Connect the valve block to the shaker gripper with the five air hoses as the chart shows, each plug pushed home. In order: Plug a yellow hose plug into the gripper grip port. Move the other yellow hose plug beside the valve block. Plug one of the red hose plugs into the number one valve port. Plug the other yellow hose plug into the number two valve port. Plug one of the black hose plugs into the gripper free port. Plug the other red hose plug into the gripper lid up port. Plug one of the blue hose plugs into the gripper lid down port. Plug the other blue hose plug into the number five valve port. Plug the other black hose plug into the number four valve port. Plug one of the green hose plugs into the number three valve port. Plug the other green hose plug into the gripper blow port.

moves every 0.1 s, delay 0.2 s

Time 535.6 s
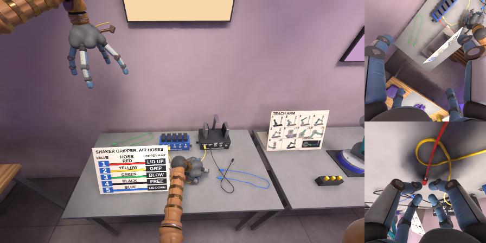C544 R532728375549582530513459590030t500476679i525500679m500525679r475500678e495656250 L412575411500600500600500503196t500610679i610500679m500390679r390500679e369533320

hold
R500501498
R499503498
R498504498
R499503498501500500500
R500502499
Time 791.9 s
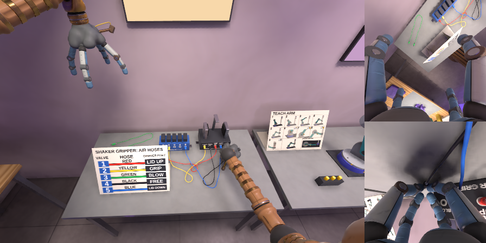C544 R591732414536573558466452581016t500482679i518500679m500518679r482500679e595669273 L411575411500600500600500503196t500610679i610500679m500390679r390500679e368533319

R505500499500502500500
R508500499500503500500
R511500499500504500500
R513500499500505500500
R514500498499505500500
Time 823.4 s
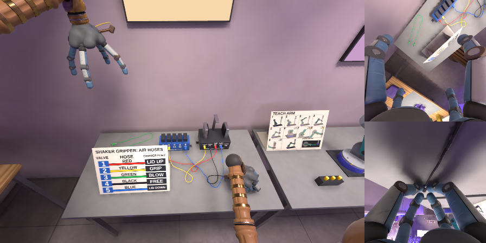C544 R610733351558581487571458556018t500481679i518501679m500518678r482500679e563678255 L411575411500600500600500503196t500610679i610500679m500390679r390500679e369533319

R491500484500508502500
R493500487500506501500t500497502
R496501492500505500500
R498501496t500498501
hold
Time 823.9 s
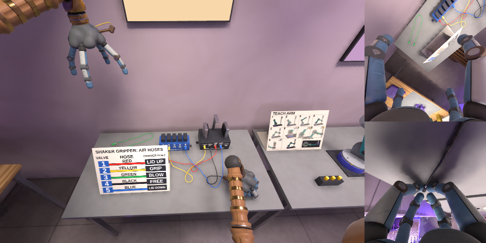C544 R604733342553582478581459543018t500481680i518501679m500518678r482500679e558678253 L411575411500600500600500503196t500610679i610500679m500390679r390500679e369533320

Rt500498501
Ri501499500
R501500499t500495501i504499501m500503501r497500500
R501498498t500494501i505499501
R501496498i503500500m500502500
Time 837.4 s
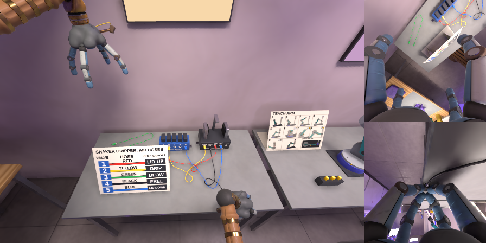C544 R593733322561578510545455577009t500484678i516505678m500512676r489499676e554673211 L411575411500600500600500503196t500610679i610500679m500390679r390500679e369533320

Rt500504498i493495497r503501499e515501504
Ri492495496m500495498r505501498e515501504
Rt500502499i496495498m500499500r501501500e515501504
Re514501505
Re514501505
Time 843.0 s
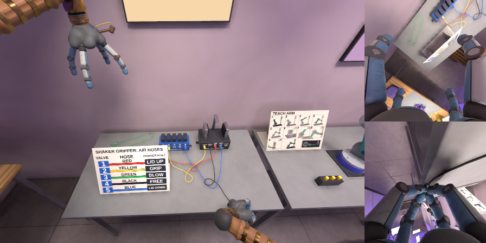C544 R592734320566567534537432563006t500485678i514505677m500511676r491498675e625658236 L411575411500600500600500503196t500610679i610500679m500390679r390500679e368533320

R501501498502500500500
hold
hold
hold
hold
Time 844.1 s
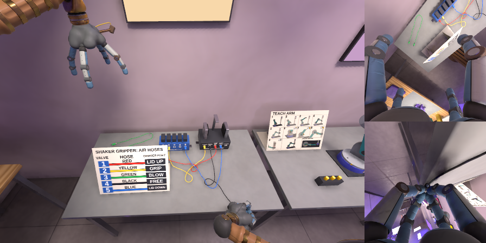C544 R592733319567563539536427558005t500486677i514506677m499511676r491499675e626657235 L411575411500600500600500503196t500610679i610500679m500390679r390500679e369533320

Rt500504498i493494497m501495498r504501498
Rt500505497i491494496m501493497r506501497
Rt500504498i492494497m501495498r504501498
Rt500502499i495494498m501497499r501501499
Rt500501500i497494499m501499500r500501500
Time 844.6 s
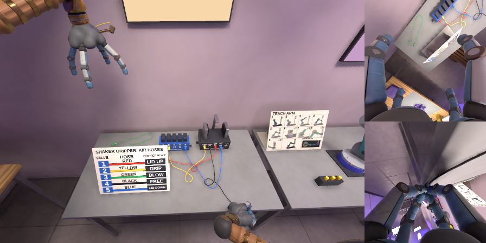C544 R592733318567563539536427558005t500487677i514506677m499511677r490499676e627657235 L411575411500600500600500503196t500610679i610500679m500390679r390500679e369533320

R501500499500500500500t500501500i498494499m501500500r498501501
R501499499t500500501i499494499m501501500
R501498499i500495500m501501500r498501501
R501496499m501501500
R502495499t500500499
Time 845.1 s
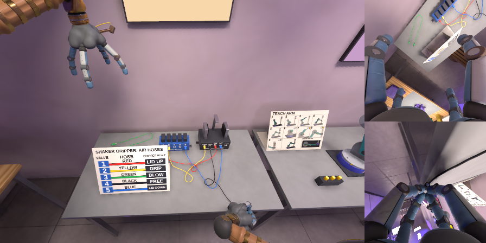C544 R592733318567563539535427558008t500485679i514504678m499513678r488500677e627657235 L411575411500600500600500503196t500610679i610500679m500390679r390500679e369533320

hold
Rr501500501
R500499499i500499500r499500500
Rr499500500
Rm500501500
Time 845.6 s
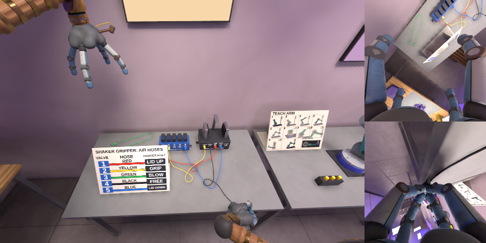C544 R592732318567563539536427558009t500485678i514501678m500514678r487500678e627656234 L411575411500600500600500503196t500610679i610500679m500390679r390500679e368533320

hold
R500499500500502500500t500499500i501499500r499500500
R499498501500504500500t500496501i504499501m500504501r496500501
R497498502500505500500t500494501i506500501m500506501r493500501
R497498502500506501500t500495501i506500501m500506501
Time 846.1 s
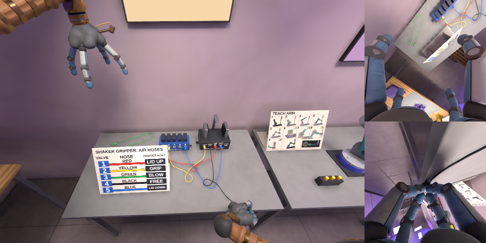C544 R592731318568563537537427558011t500485678i515500678m500515678r485500678e626657234 L411575411500600500600500503196t500610679i610500679m500390679r390500679e368533320

R498497501500506501500t500497500i504500500
R498497501500506501500r498500500
R498498500500504500500
hold
R500499499
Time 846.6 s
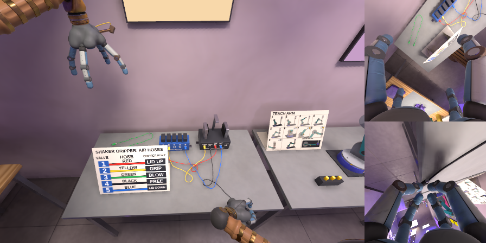C544 R591730319570565530544428553023t500479679i521500679m500521679r479500679e620661234 L411575411500600500600500503196t500610679i610500679m500390679r390500679e369533320

hold
hold
R502500499500501501500
R503500499500503501500e499501502
R504500499500505501500
R504501498500506501500
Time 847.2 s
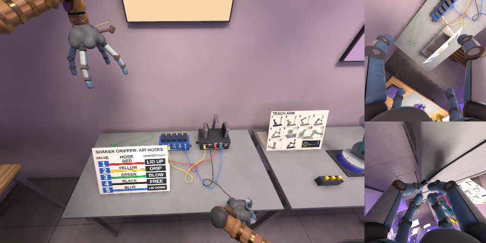C544 R591730319571565529545428553023t500479679i521500679m500521679r478500679e619661234 L411575411500600500600500503196t500610679i610500679m500390679r390500679e369533320

R504501498501507501500
R505501499501508501500
R504501500500508501500
R502501500500507501500
R501502500500505501500
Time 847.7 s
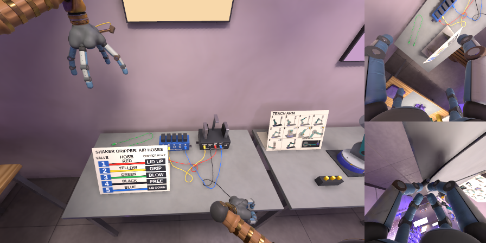C544 R593731319572566520553429546023t500479679i521500679m500521679r478500679e616663233 L411575411500600500600500503196t500610679i610500679m500390679r390500679e369533320

R500503500500503500500
R501503501
R500503501500501500500
R500503500
R500502500
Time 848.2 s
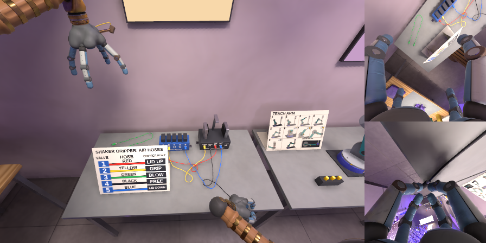C544 R593732319573567514556429542023t500479679i521501679m500521679r478500679e611666233 L411575411500600500600500503196t500610679i610500679m500390679r390500679e369533320

R500501500i501497501
hold
Ri502496501
R500501499
Ri503495501
R500500499500501500500t500498500i505495501m500502500r498500500
R500500500501501500500i506494501
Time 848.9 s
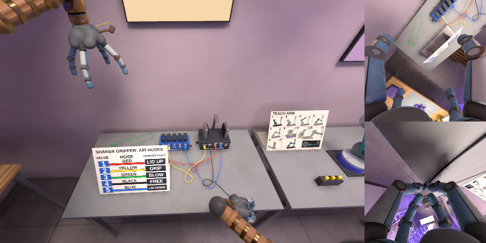C544 R593733319573567514557429542023t500479679i520502678m500521679r478500679e610666234 L411575411500600500600500503196t500610679i610500679m500390679r390500679e369533320

R500500501501502500500i506494501m500502500
R501500500501503500500
R501500500502502500500e498501504
R500500500502501499500
R500500499502500499500i499500500
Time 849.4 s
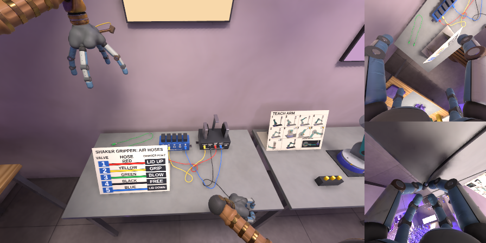C544 R593733320574566512558428538027t500476679i527497679m500523679r477500679e609667234 L411575411500600500600500503196t500610679i610500679m500390679r390500679e369533320

R500501499502500499500
R500501500502500499500t500499500i498501499
R501502499502500499500i498502499
R501503499i498502499
R500503499501500500500i498502500
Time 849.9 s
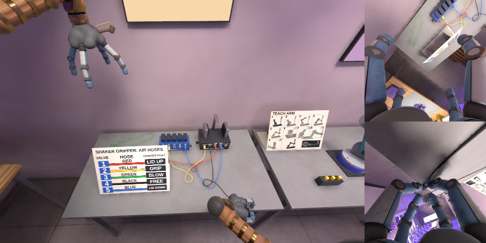C544 R593733320575564514557425535027t500477678i526498679m500524679r476500679e609667234 L411575411500600500600500503196t500610679i610500679m500390679r390500679e369533320

R500502500
R501501500501500500500
hold
hold
Ri500499500
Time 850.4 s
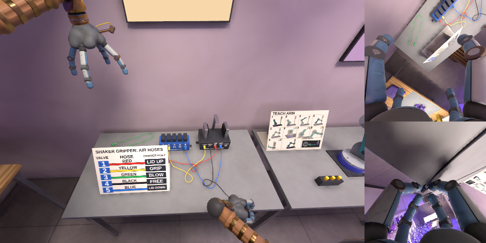C544 R593734320576564515556425534028t500476679i524501679m500524679r476500679e609667234 L411575411500600500600500503196t500610679i610500679m500390679r390500679e369533320

R501500500500501500500
R501500499500502500500
R501500499500504500500t500500501
R500500499500505500500
R500500498500506500500
R501500498500506500500i500498500
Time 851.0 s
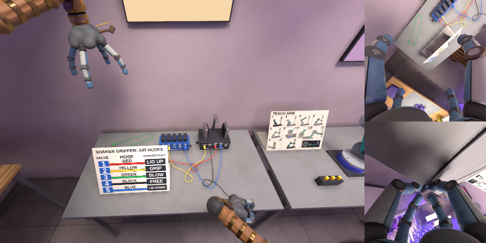C544 R593734320576564512558425532028t500476679i523501679m500524679r476500679e607668234 L411575411500600500600500503196t500610679i610500679m500390679r390500679e369533320

R500500499500505500500
hold
Rt500500499i501498500
hold
hold
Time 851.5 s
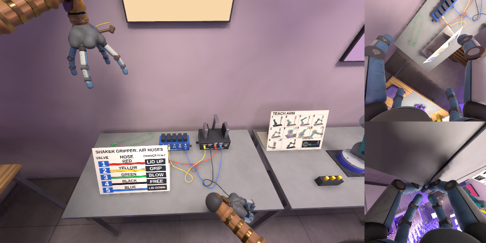C544 R593734319577564506560425527028t500476680i523500679m500524679r476500679e603670235 L411575411500600500600500503196t500610679i610500679m500390679r390500679e369533320

hold
Rt500501500i500498501m500498500r502500500
Rt500505500i496499500m500495500r505500500
R501501499m500495500
Rt500501500i500499500m500494500r505500500
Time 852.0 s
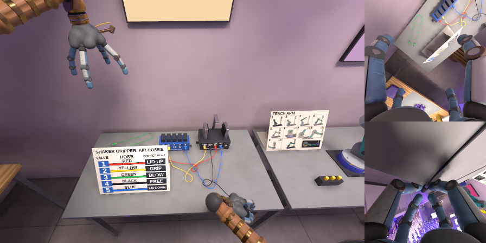C544 R593734319577564506560425527027t500476679i523500679m500523679r477500679e603670235 L411575411500600500600500503196t500610679i610500679m500390679r390500679e369533320

R501501498t500502498i497499498m500497498r503500498
Rt500505497i493498497m500494496r506500496
Rt500507497i490498496m500492495r508500495
Rt500504498i493498497m500496497r505500497
Rt500504498
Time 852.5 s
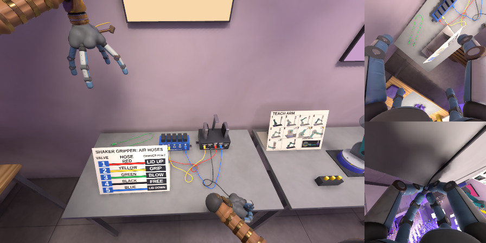C544 R593735319577564506560425527013t500481678i519501678m500514676r484501677e603670235 L411575411500600500600500503196t500610679i610500679m500390679r390500679e369533320

Rm500498499
Rr504499498
hold
hold
Rt500506497i490497495m500493497r508499496
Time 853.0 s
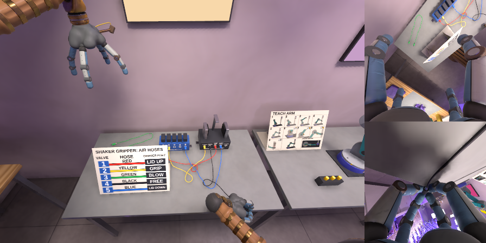C544 R593735319577564506560425528013t500481678i519501678m500514676r484501677e603670235 L411575411500600500600500503196t500610679i610500679m500390679r390500679e369533320

Rt500511494i483497490m500487492r515499491
R500500498t500513493i481497489m500485491r517499490
hold
R501500499i484496491
Rt500513493i484495490m498488492
Rt500513492i483495490m498487492r516501490
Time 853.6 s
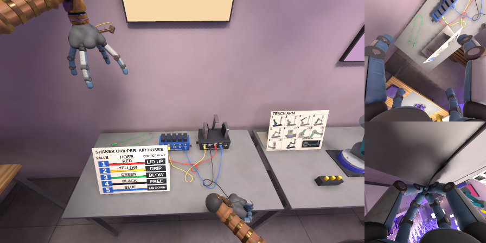C544 R593735319577564506560425528009t500482677i516502676m501511674r487499676e603670235 L411575411500600500600500503196t500610679i610500679m500390679r390500679e369533320

Rt500514492m498487491
Ri482494489
Rm498486491r517500490
Rt500515491r517500489
Ri481494488m497486490
Ri481493488
Rm497486491
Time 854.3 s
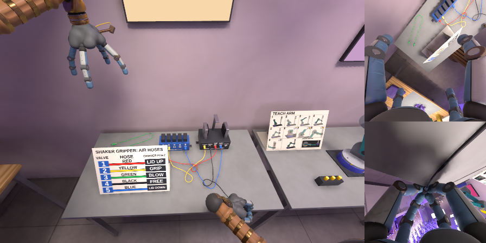C544 R593735319577564506560425528009t500482677i516502676m501510674r487499675e603670235 L411575411500600500600500503196t500610679i610500679m500390679r390500679e369533320

hold
hold
R501499499501498500500
R501499499501496499500
R501499498501494499500i482492489e512495501
R501499498502492500500
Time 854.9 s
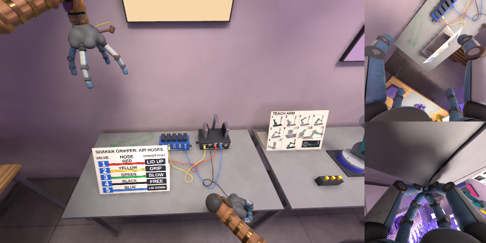C544 R593735319577564507560425528009t500482677i516502676m501510674r487499675e604670234 L411575411500600500600500503196t500610679i610500679m500390679r390500679e369533320

R502499499502492500500
R502499499501492500500
R501499499501492500500
R500499499501492499500t500516491i482491489m496487492r518501489
R501500499502492499500
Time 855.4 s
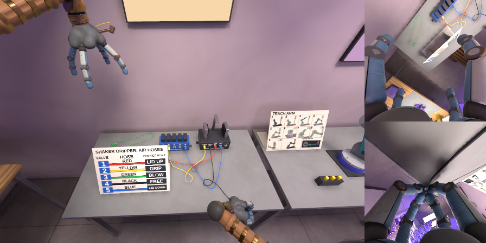C544 R594734319576562519555423534009t500482677i516501676m501510674r487499675e611666233 L411575411500600500600500503196t500610679i610500679m500390679r390500679e368533320

R501500499502492500500
R501499498501492500500e515491502
R500499498501492499500
R501500498502493498500t500517490i482490489
R500501498503493498500
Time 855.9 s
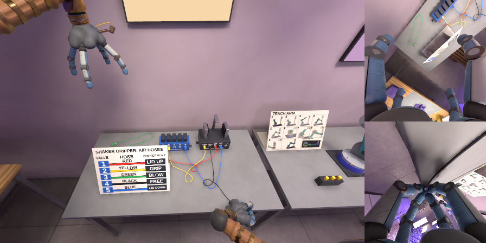C544 R594734319572561532548422540009t500482677i516501676m501510674r487500676e619661233 L411575411500600500600500503196t500610679i610500679m500390679r390500679e369533320

R500500498503493497500
R500500498503493496500
R501500498503494496500
R501500498504495496500
R499501498504498495500
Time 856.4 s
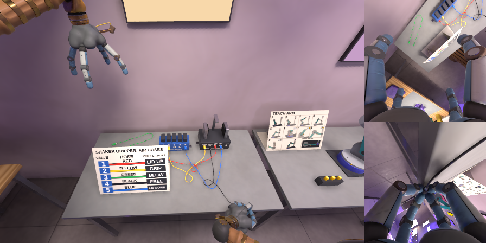C544 R593734319570555545538418542009t500482677i516501676m501510674r487500675e624658233 L411575411500600500600500503196t500610679i610500679m500390679r390500679e368533320

R498502498504501495500
R498502498504502496500t500516490i482489489m495488492
R499501499502501497500t500517489e491506498
hold
Rt500516490
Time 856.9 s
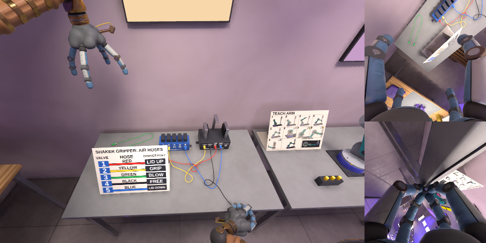C544 R593735319574545550529411536009t500482677i516501677m500510674r487500675e622660234 L411575411500600500600500503196t500610679i610500679m500390679r390500679e369533320

R501500499501500500500
hold
hold
Ri482488489m495489493
hold
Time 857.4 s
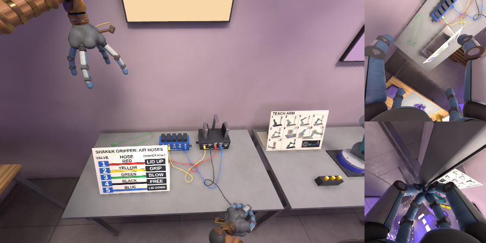C544 R593735319574544551528411536009t500482677i516501677m500510674r487500675e621660234 L411575411500600500600500503196t500610679i610500679m500390679r390500679e368533320

R500501500
hold
R500501500
R500502500
hold
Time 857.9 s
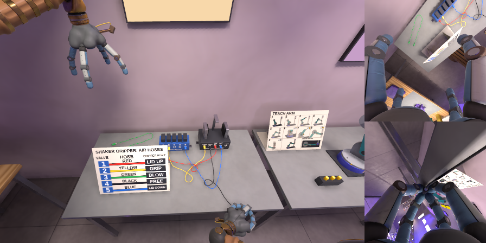C544 R593735319574544550528411536009t500482677i516501677m500510674r487500675e621660234 L411575411500600500600500503196t500610679i610500679m500390679r390500679e369533320

R500502501
hold
hold
hold
hold
hold
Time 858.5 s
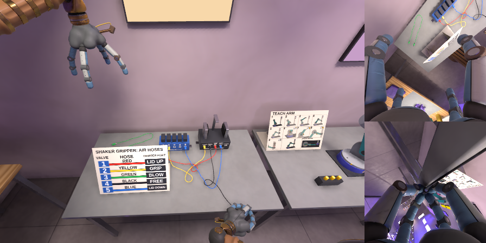C544 R593736319574544550528411536009t500482677i516501676m500511674r487500676e621661234 L411575411500600500600500503196t500610679i610500679m500390679r390500679e369533320

hold
R500497501499499501500
R501493501497497503500
R501489501496496504500
R500486501495494504500t500517490m494490493r518500488
R497486503495492503500
R495488504494492503500e516489506
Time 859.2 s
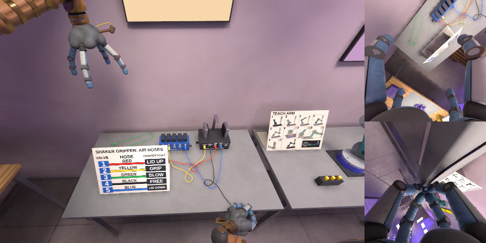C544 R593733319571549551530414541009t500481677i516500677m500510674r487499676e624658233 L411575411500600500600500503196t500610679i610500679m500390679r390500679e369533320

R494490505494492503500i482489488m497491495
R493491505494491502500
R493492504494491502500
R492494504495491501500
R491496505496491500500t500518489m499492496
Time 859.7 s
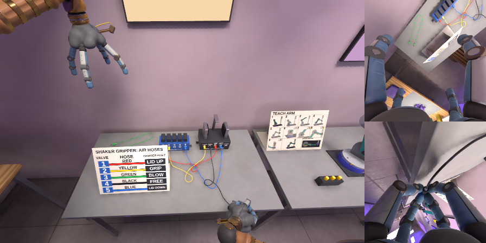C544 R589727322560559554527421555008t500481677i516500677m497509673r487499675e633652235 L411575411500600500600500503196t500610679i610500679m500390679r390500679e368533320

R490498505496490499500e507495513
R490498505496490499500
R489498505496490499500i481489488m500492496r517499489
R487498505496490499500
R487498505496490499500e504496515
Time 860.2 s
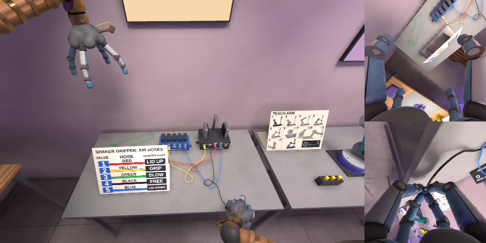C544 R584726325550564559516427566008t500482677i517500677m498509673r487500675e637648240 L411575411500600500600500503196t500610679i610500679m500390679r390500679e368533320

R487499505496490499500
R488499505496490499500
R488499505497490499500
R487499505498490499500i481489487m501493495e501499504
R486499504499490499500e498502496
